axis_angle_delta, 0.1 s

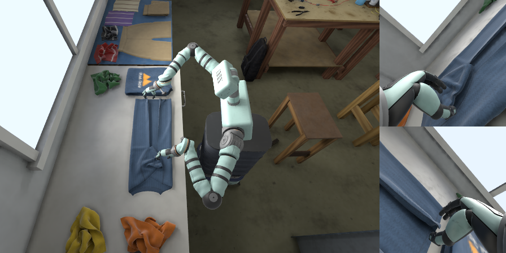R 636 -192 857, 13 1 -99, 99 10 13, 40, tips 13 13 104, 18 65 105, 3 66 105. L 483 271 868, 20 3 -98, -97 -14 -20, 40, tips 12 -13 104, 18 -66 106, 3 -66 105. Base. Camera 380 711 1932, -4 -53 -85, -100 -3 6

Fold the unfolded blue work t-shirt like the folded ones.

right position: -0.6 0.0 2.0; rotation: -0.07 1.00 0.00 3.1; gripper: 4.0; thumb: 0.0 0.0 0.0
left position: -0.6 0.0 1.6; rotation: -0.07 0.97 -0.24 4.2; gripper: 4.1; thumb: 0.0 0.0 0.1; index: 0.0 0.0 0.0; middle: 0.0 0.0 0.1
base: 0.0 0.0 0.0
